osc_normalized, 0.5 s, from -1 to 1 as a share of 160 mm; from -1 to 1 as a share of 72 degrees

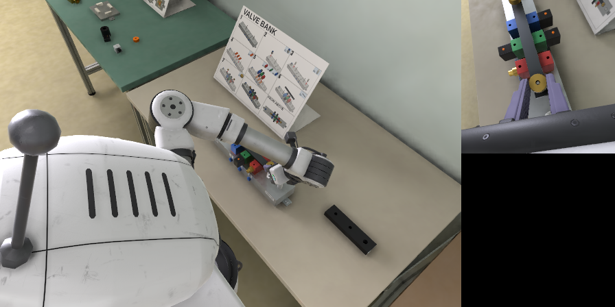R 615 206 107, 6 67 -74, 100 -8 0, 25. Base. Camera 176 -176 937, 36 48 -80, 80 -60 0

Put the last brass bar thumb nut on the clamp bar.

[-0.004, 0.003, 0.000, -0.002, 0.003, 0.002, 0.28, 0.000, 0.000, 0.000]
